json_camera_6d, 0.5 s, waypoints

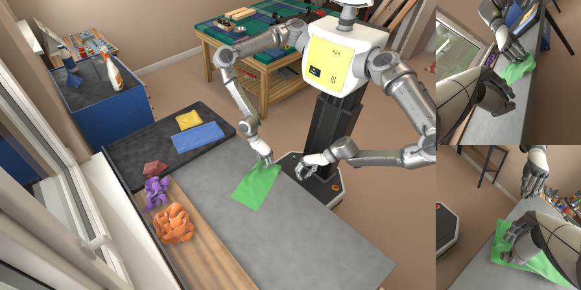R 244 86 1339, 6 69 72, 70 48 -53, 27, tips 15 29 135, 25 72 135, 6 73 136, -11 74 132. L 407 145 1202, -15 83 54, 97 23 -9, 6, tips 17 -39 134, 25 -61 136, 6 -62 135, -11 -62 131. Base. Camera 1061, -7 -69 -72
{"right": {"position": [0.244, 0.086, 1.339], "rotation": [0.714, -0.535, 0.452, 0.697, 0.483, -0.529], "gripper": 0.027, "thumb": [0.015, 0.029, 0.135], "index": [0.025, 0.072, 0.135], "middle": [0.006, 0.073, 0.136], "ring": [-0.011, 0.074, 0.132]}, "left": {"position": [0.407, 0.145, 1.202], "rotation": [0.197, -0.507, 0.839, 0.968, 0.235, -0.086], "gripper": 0.006, "thumb": [0.017, -0.039, 0.134], "index": [0.025, -0.061, 0.136], "middle": [0.006, -0.062, 0.135], "ring": [-0.011, -0.062, 0.131]}, "base": [0.000, 0.000, 0.000]}

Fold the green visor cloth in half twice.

{"right": {"position": [0.244, 0.093, 1.344], "rotation": [0.710, -0.540, 0.452, 0.701, 0.482, -0.526], "gripper": 0.028, "thumb": [0.015, 0.029, 0.135], "index": [0.025, 0.073, 0.135], "middle": [0.006, 0.073, 0.136], "ring": [-0.011, 0.074, 0.132]}, "left": {"position": [0.407, 0.145, 1.202], "rotation": [0.197, -0.507, 0.839, 0.968, 0.235, -0.085], "gripper": 0.006, "thumb": [0.017, -0.040, 0.134], "index": [0.025, -0.061, 0.136], "middle": [0.006, -0.061, 0.135], "ring": [-0.011, -0.062, 0.132]}, "base": [0.000, 0.000, 0.000]}
